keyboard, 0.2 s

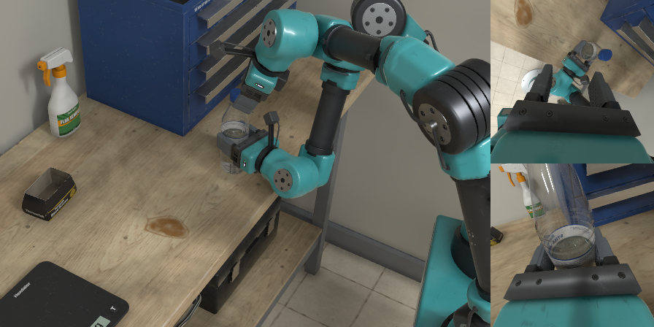R 31 1081 1352, -71 -2 70, 70 0 71, 59. L 53 869 1224, -33 90 28, 22 -22 95, 60. Camera 1172, 4 65 76, 100 -6 0

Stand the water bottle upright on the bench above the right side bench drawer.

R> d1 s1 x8
